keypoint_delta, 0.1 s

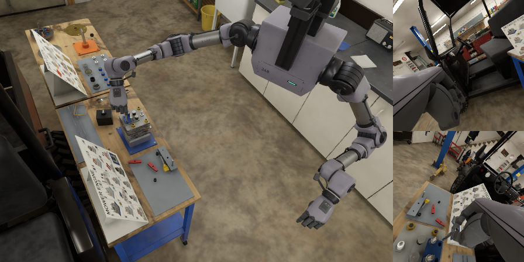R -260 1002 882, 0 100 0, 22 0 -98, 0, tips 15 39 124, 21 57 125, 5 44 67, -12 41 59, -27 39 53. L 502 1020 379, -30 94 -18, 62 34 71, 0, tips 21 -44 80, 20 -47 125, 5 -44 74, -11 -40 66, -27 -37 60. Base. Camera 1256, 7 78 62, 100 -9 0

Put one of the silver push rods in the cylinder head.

R485501524500500501500500501t501505499i500495498m500500500r500500500l500500500 L500500500t500499500i500500500m500500500r500500500l500500500 B500500500
